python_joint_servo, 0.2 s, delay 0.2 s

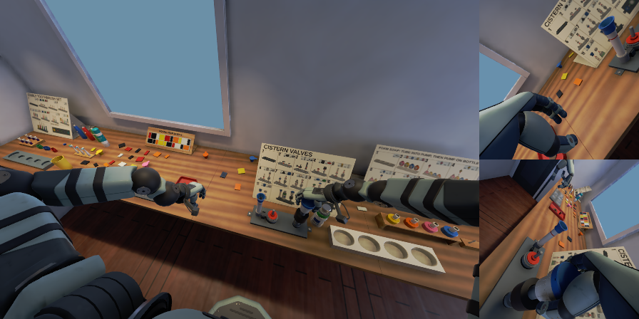R joints 123 21 12 96 -16 -21 -76, 519 -140 179, 0 0 -100, 33 94 0, 48, tips 12 9 105, 18 69 105, 3 70 106, -11 70 103. L joints 129 71 40 135 49 30 -43, 419 274 193, 0 0 -100, -100 8 0, 28, tips 13 -19 105, 20 -59 105, 5 -60 105, -8 -34 55. Torso joints 836. Base. Head 16 44. Camera 133 22 753, 69 20 -70, 28 -96 0
right.servo_j([2.153, 0.365, 0.217, 1.678, -0.274, -0.366, -1.324])
right.gripper.move(0.048)
right.move_thumb(0.012, 0.009, 0.105)
right.move_index(0.018, 0.069, 0.105)
right.move_middle(0.003, 0.070, 0.106)
right.move_ring(-0.011, 0.070, 0.103)
left.servo_j([2.243, 1.242, 0.704, 2.360, 0.853, 0.522, -0.745])
left.gripper.move(0.028)
left.move_thumb(0.013, -0.019, 0.105)
left.move_index(0.020, -0.059, 0.105)
left.move_middle(0.005, -0.060, 0.105)
left.move_ring(-0.008, -0.034, 0.055)
torso.move(0.836)
base.move(0.000, 0.000, 0.000)
head.move(0.280, 0.767)

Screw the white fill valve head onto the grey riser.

right.servo_j([1.954, 0.234, 0.203, 1.216, -0.525, -1.051, -1.725])
right.gripper.move(0.043)
right.move_thumb(0.012, 0.012, 0.105)
right.move_index(0.018, 0.065, 0.105)
right.move_middle(0.003, 0.066, 0.106)
right.move_ring(-0.011, 0.066, 0.103)
left.servo_j([2.245, 1.243, 0.704, 2.363, 0.856, 0.524, -0.744])
left.move_thumb(0.012, -0.019, 0.105)
